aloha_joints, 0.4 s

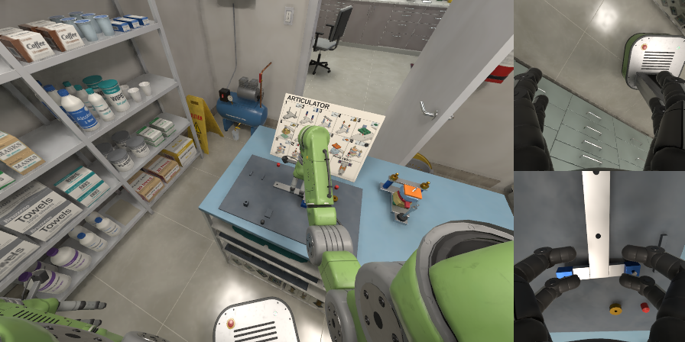R joints 9 0 54 64 105 164 131, 517 -265 63, -1 0 -100, 82 -57 -1, 46, tips 18 -31 130, 18 31 131, -18 31 131, -18 -31 131. L joints 65 -50 89 79 106 164 130, 202 462 86, 0 0 -100, 0 -100 0, 126, tips 18 74 147, 18 -74 147, -18 -74 147, -18 74 147. Torso joints 756. Base. Head -10 50. Camera 108 -13 698, 63 -11 -77, -17 -98 0
[1.142, -0.875, 1.554, 1.380, 1.843, 2.864, 2.272, 1.00, 0.018, 0.074, 0.147, 0.018, -0.074, 0.147, -0.018, -0.074, 0.147, -0.018, 0.074, 0.147, 0.151, -0.005, 0.949, 1.111, 1.837, 2.867, 2.294, 0.36, 0.018, -0.031, 0.130, 0.018, 0.031, 0.131, -0.018, 0.031, 0.131, -0.018, -0.031, 0.131, 0.756, 0.000, 0.000, 0.000, -0.174, 0.877]

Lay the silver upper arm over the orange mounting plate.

[1.144, -0.876, 1.556, 1.380, 1.844, 2.864, 2.270, 1.00, 0.018, 0.074, 0.147, 0.018, -0.074, 0.147, -0.018, -0.074, 0.147, -0.018, 0.074, 0.147, 0.157, 0.074, 0.884, 0.945, 1.927, 2.780, 2.373, 0.36, 0.018, -0.031, 0.130, 0.018, 0.031, 0.131, -0.018, 0.031, 0.131, -0.018, -0.031, 0.130, 0.756, 0.000, 0.000, 0.000, -0.173, 0.877]
